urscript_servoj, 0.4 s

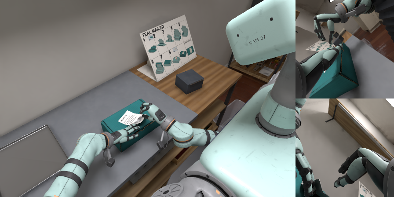R joints 4 10 -47 118 -69 -50 88, 427 -17 1016, 92 11 -39, 38 6 92, 15, tips 6 -1 104, 16 24 96, 4 30 100. L joints 43 54 -58 105 111 -45 -36, 406 84 900, 2 -27 -96, -11 96 -28, 25, tips 47 -87 62, 22 -120 81, 4 -129 86. Torso joints 305. Base. Camera 23 332 1575, 52 -51 -68, -70 -71 0
servoj([0.0759, 0.1723, -0.8290, 2.0521, -1.2011, -0.8730, 1.5333]) # right
rq_move(206) # right
set_thumb([0.006, -0.001, 0.104]) # right
set_index([0.016, 0.024, 0.096]) # right
set_middle([0.004, 0.030, 0.100]) # right
servoj([0.7582, 0.9397, -1.0093, 1.8331, 1.9314, -0.7924, -0.6252]) # left
rq_move(177) # left
set_thumb([0.047, -0.087, 0.062]) # left
set_index([0.022, -0.120, 0.081]) # left
set_middle([0.004, -0.129, 0.086]) # left
set_torso([0.305])
set_base([0.000, 0.000, 0.0000])

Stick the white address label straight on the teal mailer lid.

servoj([0.0670, 0.2265, -0.8351, 2.0905, -1.1873, -0.8264, 1.5424]) # right
rq_move(179) # left
set_thumb([0.046, -0.087, 0.062]) # left
